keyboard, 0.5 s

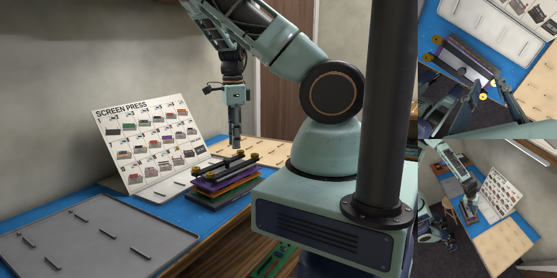R 68 282 951, 0 100 0, -13 0 99, 37. Base. Camera 430, -1 28 96, 100 5 0

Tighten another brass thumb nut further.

> a39 r2 s40 q62
